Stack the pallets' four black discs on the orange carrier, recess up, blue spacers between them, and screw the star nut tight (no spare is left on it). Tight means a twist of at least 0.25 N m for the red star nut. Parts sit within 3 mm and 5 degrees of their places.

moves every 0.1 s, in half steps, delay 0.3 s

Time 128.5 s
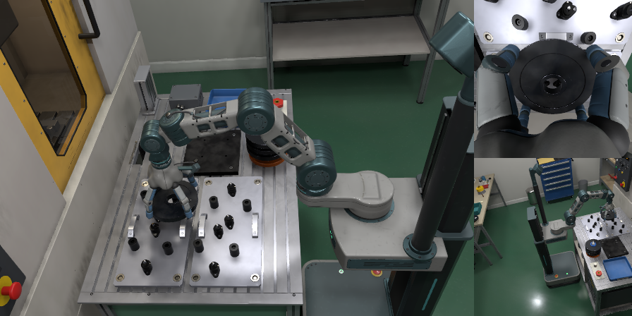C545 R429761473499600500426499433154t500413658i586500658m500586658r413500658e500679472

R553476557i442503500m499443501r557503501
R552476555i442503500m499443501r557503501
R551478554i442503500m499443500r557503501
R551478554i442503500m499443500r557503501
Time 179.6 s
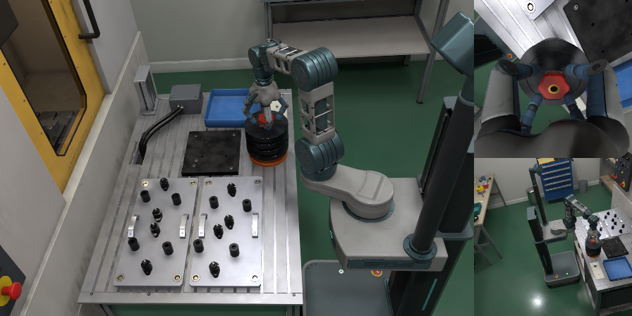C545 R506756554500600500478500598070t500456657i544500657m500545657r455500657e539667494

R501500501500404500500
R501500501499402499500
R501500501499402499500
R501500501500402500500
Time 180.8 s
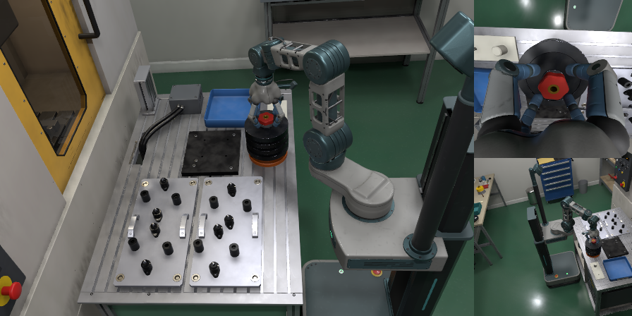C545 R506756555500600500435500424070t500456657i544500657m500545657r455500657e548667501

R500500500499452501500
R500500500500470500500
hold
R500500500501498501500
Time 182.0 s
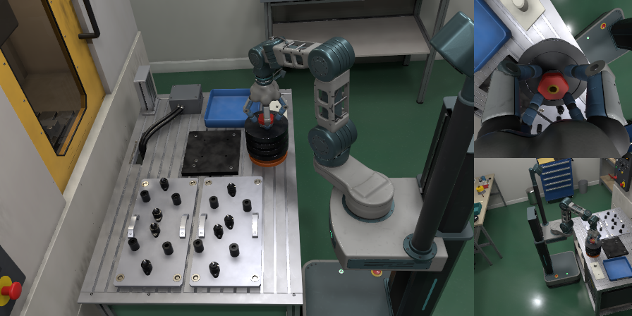C545 R506756555500600500504500400062t500460657i541500657m500540657r459500657e551667504

Ri496500501m500501500r504500501
Rt500504501i496500501r499500501
Rt500499500i495500500
Rt500502499i494500498m500493498r507500498
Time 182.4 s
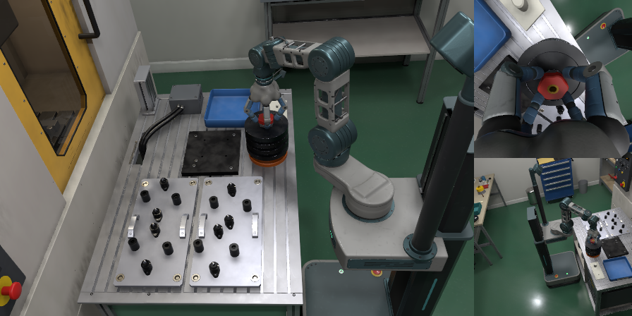C545 R506756555500600500504500400053t500465657i536500657m500537658r463500657e551667504

Rt500510496i483500493m500481494r519500494
Rt500518493i473500487m500471488r529500488
Rt500519492i470500485m500470487r531500486
hold
Rt500517493
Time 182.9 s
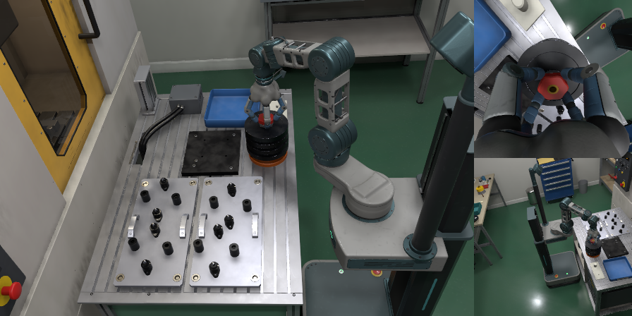C545 R506756555500600500504500400049t500467657i532500657m500535657r464500657e551667504

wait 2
R500498500500504500500
R500500500500514500500
R500500500500526500500
R501502499500538500500
R501502499501548499500
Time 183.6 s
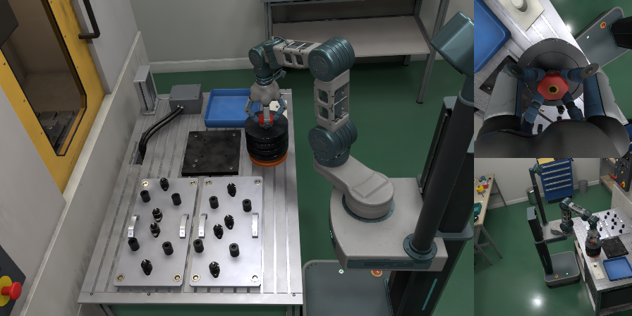C545 R506756555500600500501500400048t500468656i532500657m500535657r465500657e551667504

R500504497501556499500
R500502497499562499500
R501502499499562499500
R500502497500562500500
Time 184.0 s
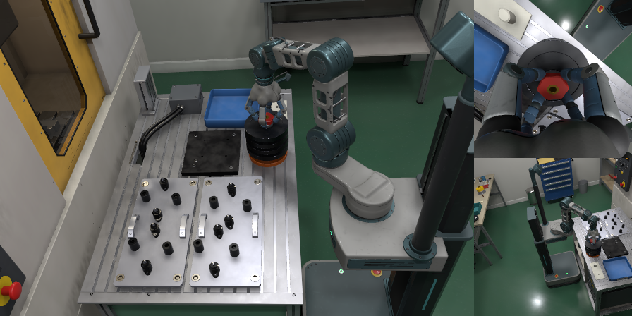C545 R506756555500600500471500404048t500468656i532500657m500535657r465500657e550667503

R500502497500564500500
R500502497499562499500
R500502497499562499500
R500502497500562500500
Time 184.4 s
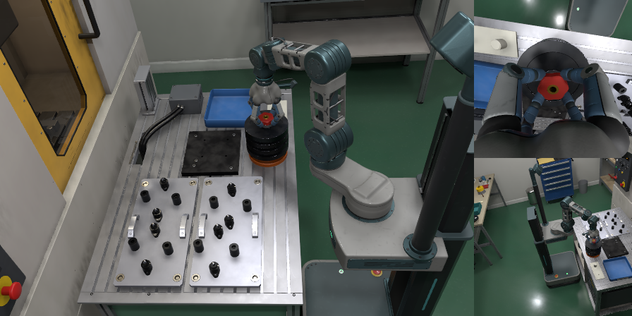C545 R506756555499600500431500428048t500468656i532500657m500535657r465500657e548667501

R500502497500562500500
R500502497499562499500
R499502499499562499500
R499502499500562500500
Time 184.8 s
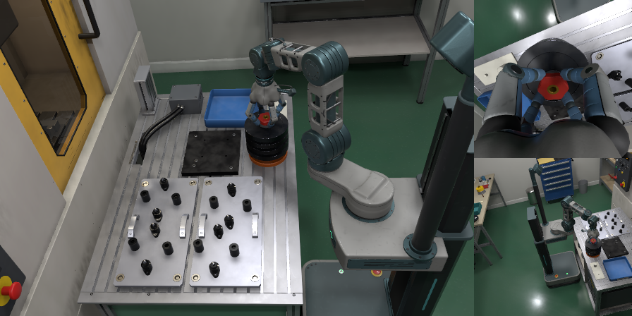C545 R506756555499600500406499467048t500468656i532500657m500535657r465500657e546667500

R499502499500564500500
R499502499499564499500
R499502499499562499500
R499502499500562500500m501471486
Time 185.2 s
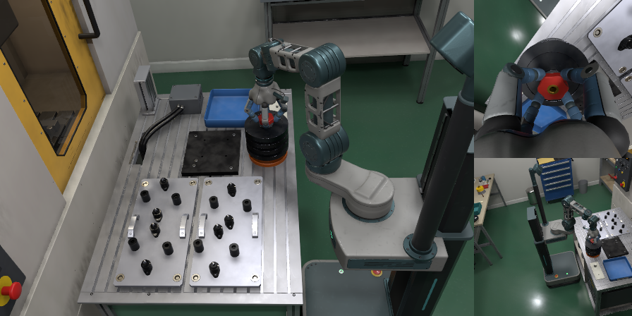C545 R506756555500600500401499514048t500468656i532500657m500535657r465500657e544667498

R499502499500562500500
R499502499500562500500
R499502499500562500500i472500486m501471487
R499502499499562501500m501471487
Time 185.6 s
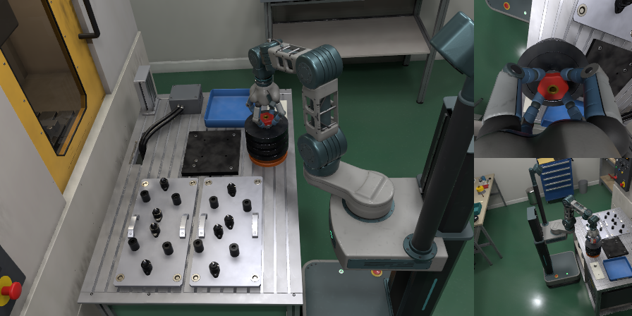C545 R506757555500600500418500558048t500468656i532500657m500535657r465500657e542667497

R499502499499562501500m501471487
R499502499500562500500m501471486
R499502499500562500500m501471486
R497502500500562500500m501471486
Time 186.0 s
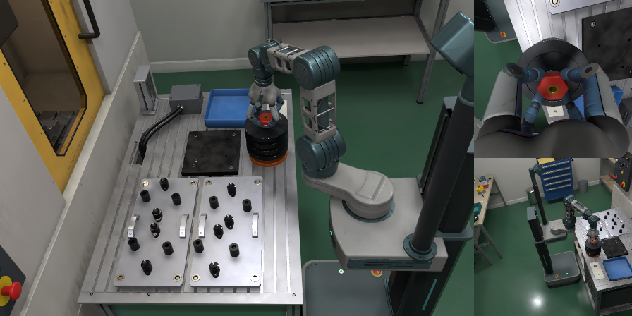C545 R505757555500600500453500588048t500468656i532500657m500535657r465500657e540667496

R497502500500562500500m501471486
R497500500500564500500m501471486
R497502500499562501500m502471486
R497502500499562501500m502471486
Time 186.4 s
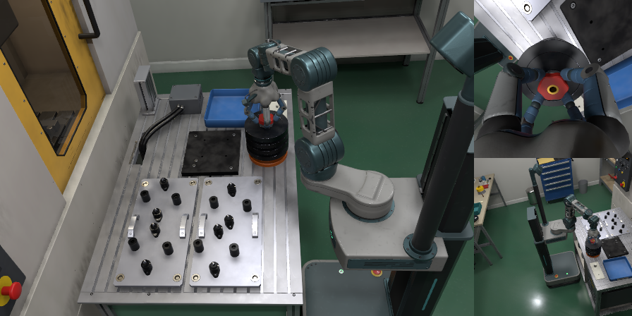C545 R505757555500600500498500600048t500468656i532500657m500535657r465500657e538668495

R497502500500562500500m502471486
R497502500500562500500m502471486
R500502500501562501500m502471486
R500500500501562501500i472499486m502470486
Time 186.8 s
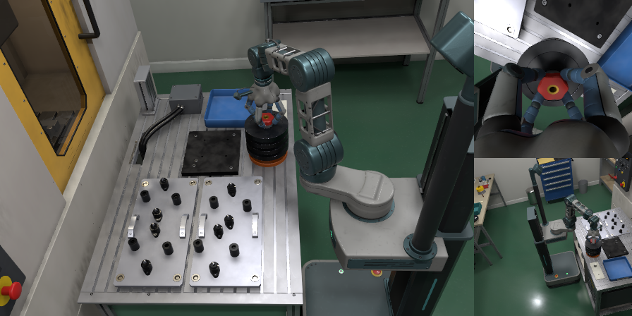C545 R505757555500600500544500590048t500468656i532500657m500535657r465500657e537668495

R499502501500562500500i472499486m502471486
R499502501500562500500m502471486
R500502500500562500500i472499486m502471486
R500502500500562500500i472499486m502471486
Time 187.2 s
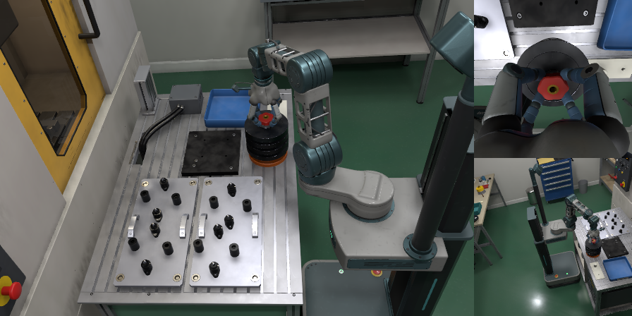C545 R505757555500600500580500560048t500468656i532500657m500535657r465500657e535668494

R500500500500564500500i472499486m502471486
R500502500500564500500i472499486m502471486
R500502500500562500500i472499486m502471486
R500502500500558500500i472499486m502471486
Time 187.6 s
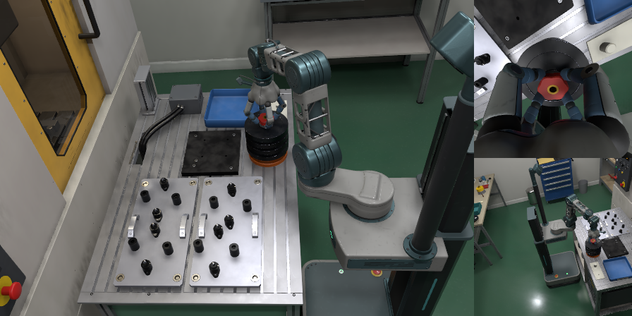C545 R505757555500600500598500517048t500468656i532500657m500535657r465500657e534669494

R500502500501552499500i472499486m502471486
R500500500501542499500i472499486m502471486r531499485
R500502500500532500500i472499486m502471486r531499485
R500502500500520500500i472499486m502471486
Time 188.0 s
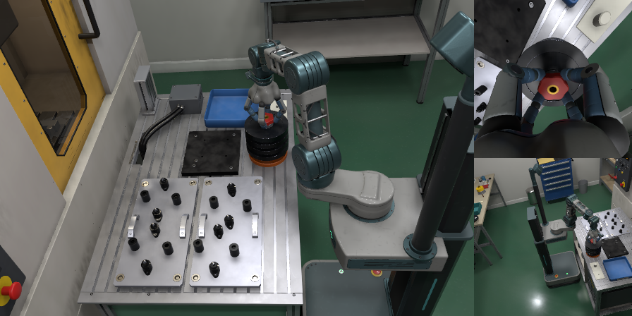C545 R505757555500600500596500472048t500468656i532500657m500535657r465500657e533669493

Ri472499486m502471486
Ri472499486m502471486
Ri472499486m502471486
Ri472499486m503471486
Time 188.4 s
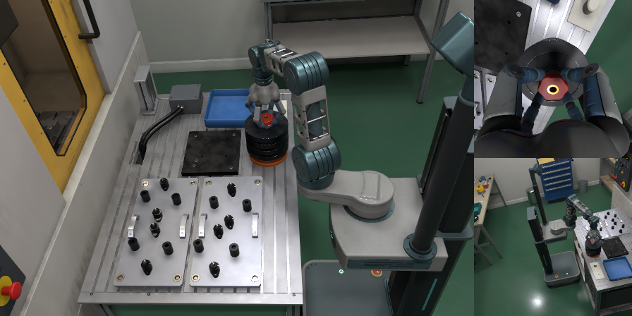C545 R505757556500600500588500453048t500468656i532500657m500535657r465500657e533669493

R500500500t500509497i485500494m501485494r516500494
R500496500t500499500i499500500m500499500r499500500
R500494500500492500500t500498500i502500500m500502500r498500500
R500496500500478500500t500496500i504500500m500504500r496500500
R499496499501460501500t500491500i510500500m500508500r492500500
R497498500500442500500t500491501i511500500m500508500
R497500500500424500500i507500500m500505500
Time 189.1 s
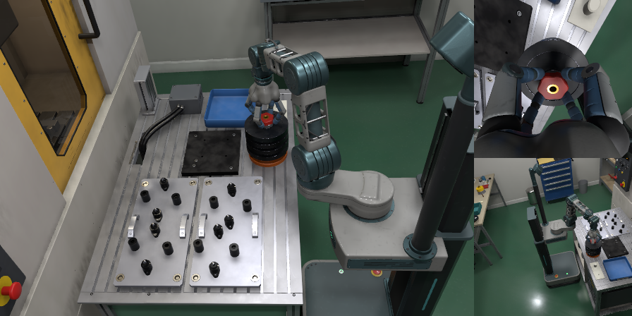C545 R505756555500600500590500457053t500465657i534500658m500537657r463500657e533669493

R500502500500410500500r499500500
R500500497500404500500
R500500497500402500500
R499500499500402500500
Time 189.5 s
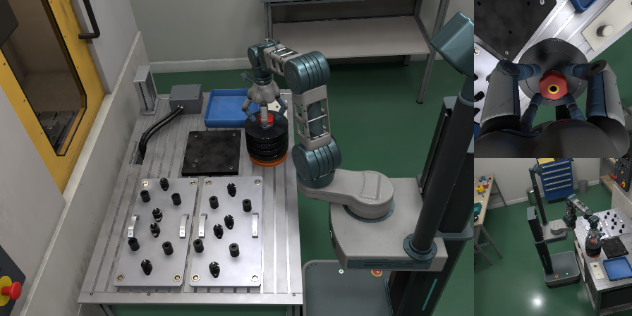C545 R505756555500600500600500504069t500456657i544500658m500545657r455500657e534669493

R501500499500402500500
R501500499500402500500
R501500499500402500500
R501500499500402500500
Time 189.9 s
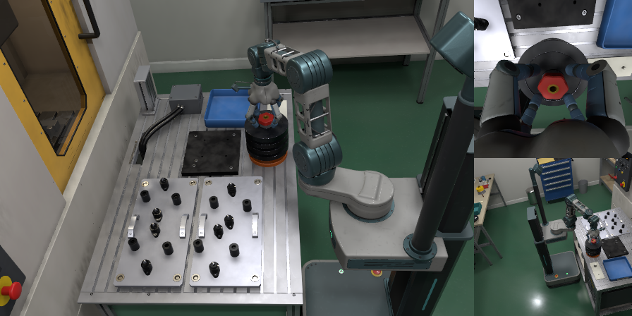C545 R505756555500600500572500570070t500456657i544500657m500545657r456500657e535668493

R501500499499402499500
R501500499499402499500
R500500500500402500500
R501500499500402500500
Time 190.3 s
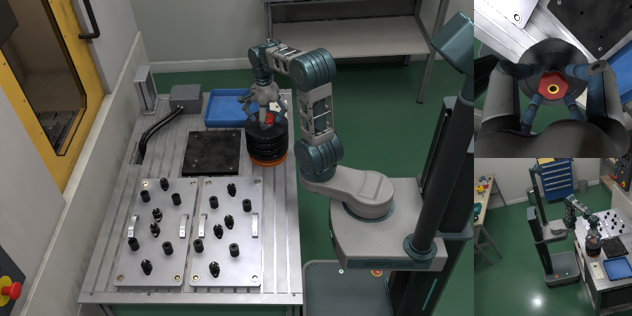C545 R505756555500600500506500600070t500456657i544500657m500545657r456500657e537668494

R503500500500404500500
R501500501500404500500
R501500501500402500500
R503500500500402500500
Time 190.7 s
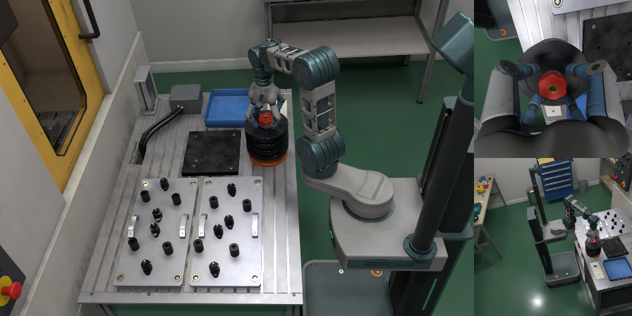C545 R506756554500600500437500578070t500456657i544500657m500545657r456500657e540667495

R503500500500402500500
R501500501500402500500
R500500503499402499500
R500500503499402499500
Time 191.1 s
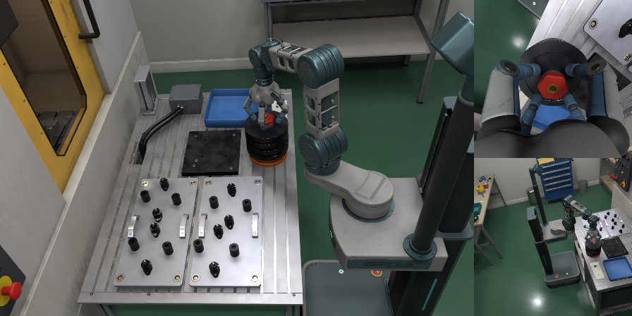C545 R506756555500600500401500516070t500456657i544500657m500545657r456500657e543667497

R500500503500402500500
R501498501501402501500
R500498500500402500500
R499500501500408500500
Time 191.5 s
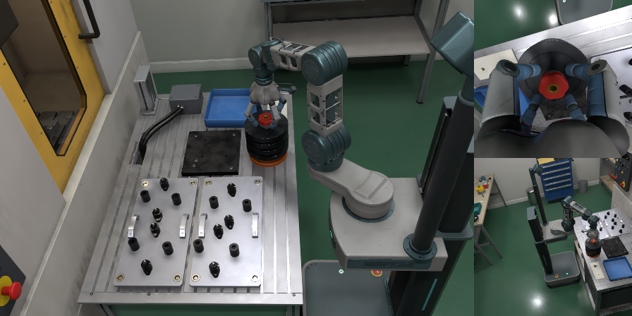C545 R506756555500600500416500445070t500456657i544500657m500545657r456500657e546667500

R499500501500418500500
R500500500500434500500
R500500500500452500500
R499500501500470500500
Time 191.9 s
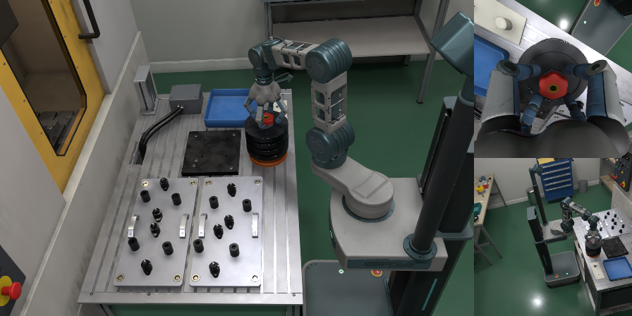C545 R506756555500600500472500404070t500456657i544500657m500545657r456500657e549667503

hold
hold
R500500500500500500500
Rt500505500i495500500m500496500r505500500
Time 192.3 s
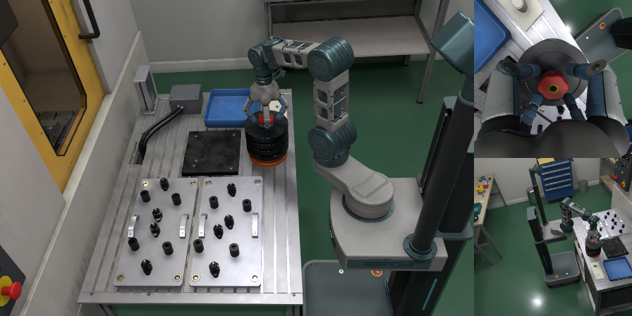C545 R506756556500600500504500400070t500456657i544500657m500545657r456500657e551667504

hold
Rt500505500i495500500m500496500r505500500
Rt500505500i495500500m500496500r505500500
Rt500505500i495500500m500496500r505500500
Rt500505500i495500500m500496500r505500500
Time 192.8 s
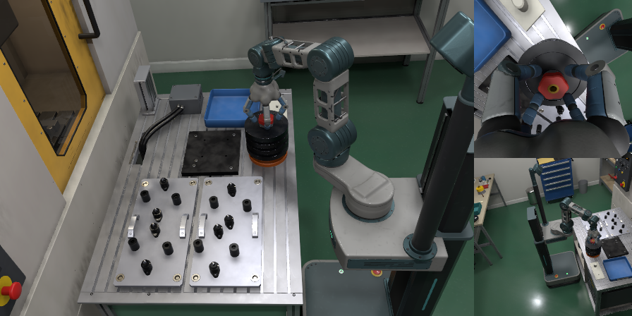C545 R506756556500600500504500400063t500460657i541500657m500542657r459500657e551667504

Rt500505500i495500500m500496500r500500499
Rt500505500i495500500m500501500r499500500
Rt500503499i495500498m500495499r507500498
Rt500510496i484500494m500483495r520500494
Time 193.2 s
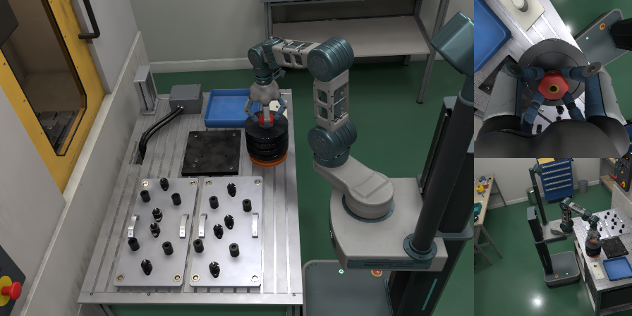C545 R506756556500600500504500400053t500466657i535500657m500538657r463500658e551667504

Rt500517492i474500488m500471489r530500488
Rt500519491i471500486m500470487r532500486
Ri471500486r531500486
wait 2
R501500499501504501500
R501500499501508501500
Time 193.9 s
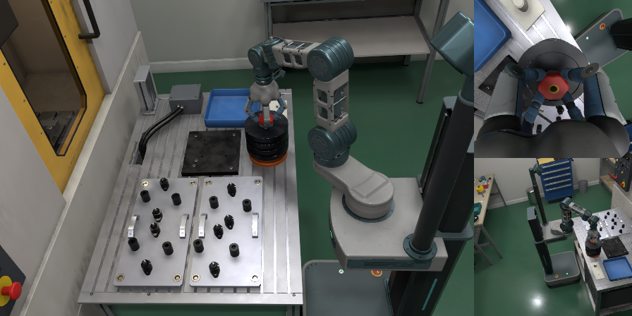C545 R506756556500600500504500400048t500469657i532500657m500536657r465500657e551667505

R501502499500516500500
R501502499500524500500
R501502499500530500500
R501502499501536499500
R500502497501540499500
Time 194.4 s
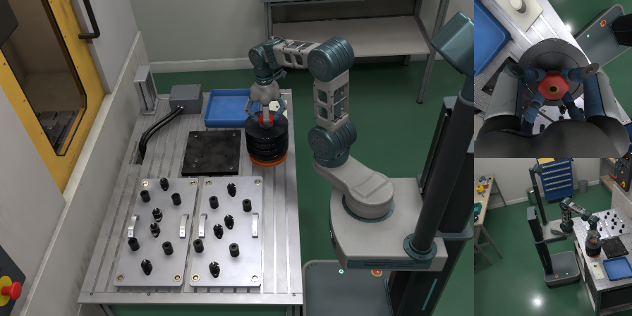C545 R506756556500600500497500400048t500469657i532500657m500536657r465500657e551667504

R500502497500540500500
R501502499500540500500
R501502499500540500500
R500502497500540500500
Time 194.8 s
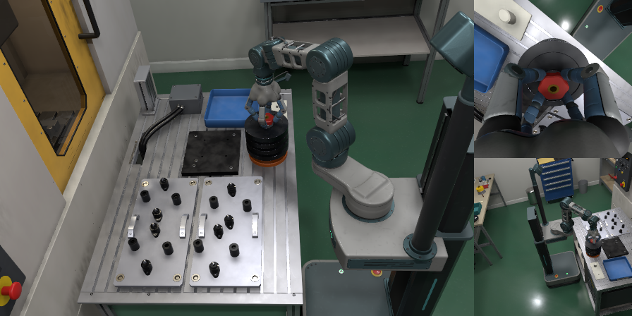C545 R506756555500600500472500404048t500469657i532500657m500536657r465500657e550667503

R500502497500540500500
R500502497500540497500
R500502497500540497500
R500502497500540500500m499471487
